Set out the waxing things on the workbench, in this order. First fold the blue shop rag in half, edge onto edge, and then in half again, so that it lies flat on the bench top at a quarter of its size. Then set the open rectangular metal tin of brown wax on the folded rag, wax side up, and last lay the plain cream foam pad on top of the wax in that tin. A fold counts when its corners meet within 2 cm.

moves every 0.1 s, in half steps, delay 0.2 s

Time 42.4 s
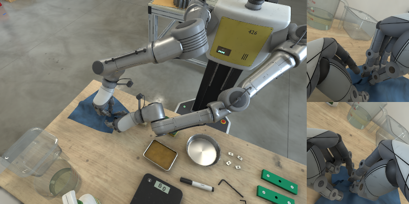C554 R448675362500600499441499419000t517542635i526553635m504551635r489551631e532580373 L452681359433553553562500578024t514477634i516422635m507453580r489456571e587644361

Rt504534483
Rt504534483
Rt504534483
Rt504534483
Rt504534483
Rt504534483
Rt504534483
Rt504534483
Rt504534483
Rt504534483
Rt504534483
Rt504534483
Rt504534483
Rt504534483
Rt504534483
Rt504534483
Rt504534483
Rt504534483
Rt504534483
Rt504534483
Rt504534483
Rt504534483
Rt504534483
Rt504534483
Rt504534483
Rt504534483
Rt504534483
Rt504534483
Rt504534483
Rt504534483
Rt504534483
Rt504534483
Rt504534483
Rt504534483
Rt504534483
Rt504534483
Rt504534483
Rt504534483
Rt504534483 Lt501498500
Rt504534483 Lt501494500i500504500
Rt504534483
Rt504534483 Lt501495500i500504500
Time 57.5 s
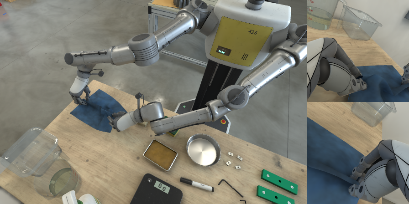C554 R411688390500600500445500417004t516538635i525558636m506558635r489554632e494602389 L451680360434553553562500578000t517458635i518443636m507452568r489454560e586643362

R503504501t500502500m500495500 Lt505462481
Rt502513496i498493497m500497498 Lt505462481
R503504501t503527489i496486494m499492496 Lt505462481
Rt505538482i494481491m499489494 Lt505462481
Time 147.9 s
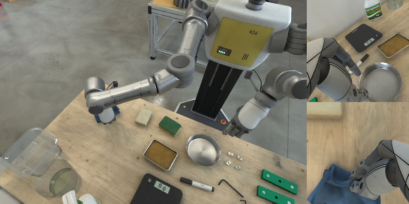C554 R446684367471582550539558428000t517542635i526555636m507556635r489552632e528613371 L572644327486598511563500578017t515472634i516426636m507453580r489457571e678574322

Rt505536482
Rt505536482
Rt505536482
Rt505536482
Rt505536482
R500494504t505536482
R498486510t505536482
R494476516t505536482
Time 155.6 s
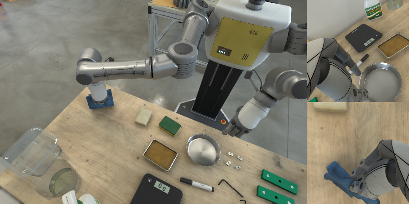C554 R439663380466582546532556424000t517542635i526555636m507556635r489552632e527600371 L572644327486598511563500578017t515472634i516426636m507453580r489457571e678574322

R496494506478500483500t505536482
R496494506475500482500t505536482
R498494505472500481500t505536482
R498494505472500481500t505536482e447470529
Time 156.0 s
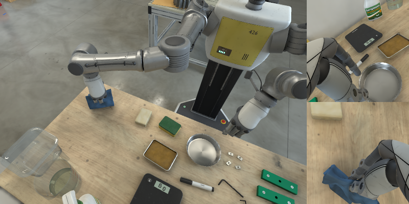C554 R438663380475591534538541417000t517542635i526555636m507556635r489552632e521595374 L572644327486598511563500578017t515472634i516426636m507453580r489457571e678574322

R496494506472500481500t505536482
R496494506474500481500t505536482
R499496507477500482500t505536482
R498496505478500485500t505536482
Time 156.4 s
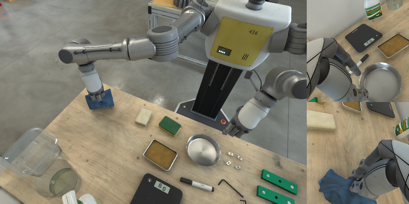C554 R438662380490599513542516411000t517542635i526555636m507556635r489552632e508588381 L572644327486598511563500578017t515472634i516426636m507453580r489457571e678574322

R500498504483500490500t505536482i494479490
R502498504488500492500t505536482
Rt505536482
Rt505536482
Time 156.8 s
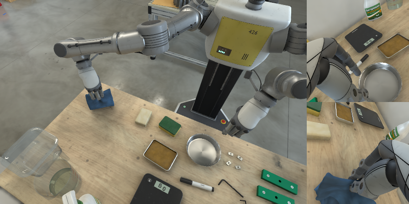C554 R438662380498600502543503410000t517542635i526556636m507556635r489552632e503587385 L572644327486598511563500578017t515472634i516426636m507453580r489457571e678574322

Rt505536482
Rt505536482
Rt505536482
Rt505536482
Rt505536482
Rt505536482
Rt505536482
Rt505536482
Rt505536482
Rt505536482
Rt505536482
R501500502499502498500t505536482
R497504503497504499500t505536482
R494506507497508499500t505536482
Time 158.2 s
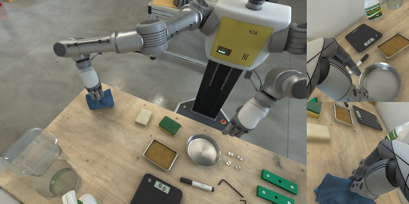C554 R438662380499600500543501410000t517542635i526556636m507556635r489552632e501587386 L572644327486599511563500578017t515472634i516426636m507453580r489457571e678574322

R493506509498508501500t505536482
R493504509500508500500t505536482
R494502507500506500500t505536482
R496500506500506500500t505536482
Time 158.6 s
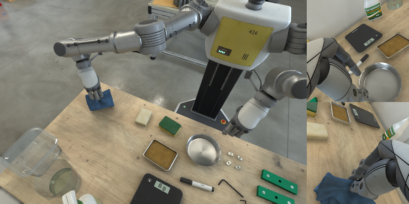C554 R436664381500600499539499408000t517542635i526556636m507556635r489552632e500587387 L572644327486599511563500578017t515472634i516426636m507453580r489457571e678574322

R498500505t505536482
R499498503t505536482
R501498502t505536482
Rt505536482
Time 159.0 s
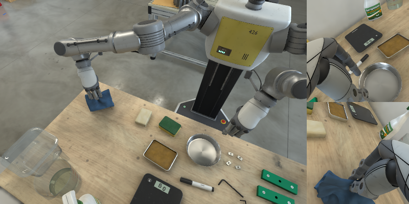C554 R435664382500600499535499406000t517542635i526556636m507556635r489552632e499588387 L572644327486599511563500578017t515472634i516426636m507453580r489457571e678574322

Rt505536482
Rt505536482
Rt505536482
Rt505536482
Rt505536482
R499496503t505536482
R494496507501502502500t505536482
R492496508t505536482
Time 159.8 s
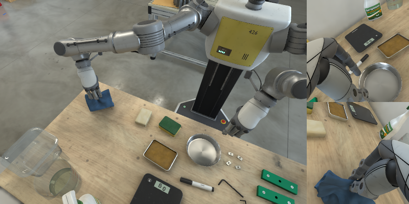C554 R435664382500600499535499406000t517542635i526556636m507556635r489552632e499588387 L572644327486599511563500578017t515472634i516426636m507453580r489457571e678574322

R494498507t505536482
R496502502t505536482
R500506496503500501500t505536482
R504510485511500504500t505536482e514510487
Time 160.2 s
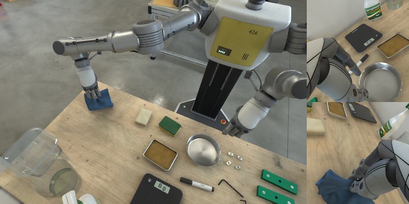C554 R433664383499600500535500406000t517542635i526556636m507556635r489552632e498588388 L572644327486599511563500578017t515472634i516426636m507453580r489457571e678574322

R510512478518500507500t505536482
R512512477519500509500t505536482
R511514480517500508500t505536482
R509518481518500507500t505536482
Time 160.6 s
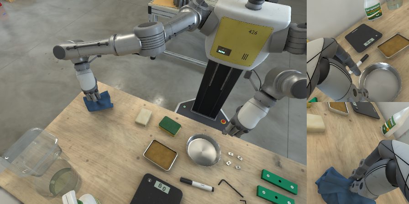C554 R434667380496600509534509407000t517542635i526556636m507556635r489552632e503591384 L572644327486599511563500578017t515472634i516426636m507453580r489457571e678574322

R510524478523500508500t505536482
R511530476526502510500t505536482
R514534472529502512500t505536482
R515534470529502512500t505536482
